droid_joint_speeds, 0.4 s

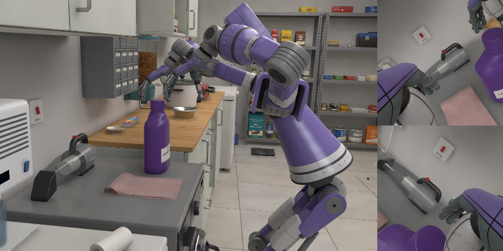R joints 135 11 -80 89 -108 89 -115, 538 80 290, 0 0 -100, 98 20 0, 85, tips 15 -3 124, 21 97 126, 4 97 125, -12 98 122. L joints 37 115 26 128 105 -74 48, 390 270 330, 0 0 -100, -100 0 0, 96, tips 15 12 123, 21 -106 124, 4 -106 125, -13 -107 122. Torso joints 403. Camera 176 1543 502, 15 -97 -21, -99 -16 2

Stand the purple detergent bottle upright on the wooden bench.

[-0.14, 0.03, -0.11, 0.14, -0.14, -0.10, 0.13, 0.11, 0.000, 0.000, 0.000, 0.000, 0.000, 0.000, 0.000, 0.000, 0.000, 0.000, 0.000, 0.000, 0.00, -0.01, 0.00, 0.00, 0.00, 0.00, 0.00, 0.00, 0.000, 0.000, 0.000, 0.000, 0.000, 0.000, 0.000, 0.000, 0.000, 0.000, 0.000, 0.000, 0.000]
